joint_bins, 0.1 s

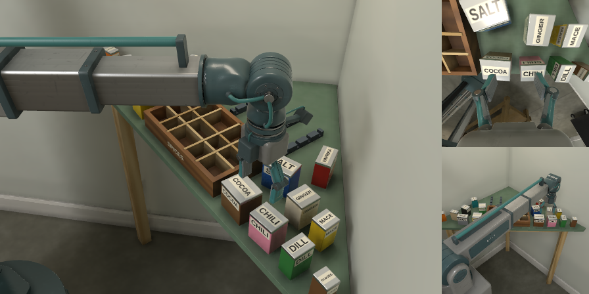R joints -2 94 121 147 0 -94 -45, 776 28 117, 0 1 -100, 74 -68 -1, 72. Torso joints 630. Camera 782 -543 711, -11 74 -66, 99 14 0

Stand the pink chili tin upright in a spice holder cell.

130 127 130 130 127 129 125 191 128
